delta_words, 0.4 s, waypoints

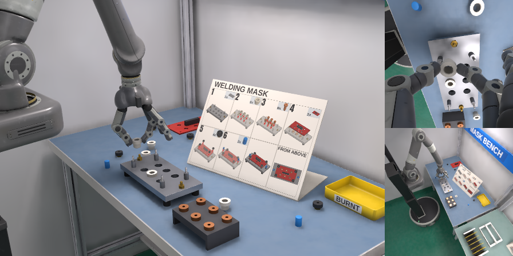R -194 554 1379, 1 100 1, 91 -1 41, 26, tips 0 -26 175, 30 99 175, 0 23 178, -30 97 176. Base. Camera 685, -1 36 93, 100 3 0

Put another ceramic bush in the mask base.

R right 23 down 46 near 45 tipnear 1 close 15t500513496i500500500m500481493r500500500 B500500500
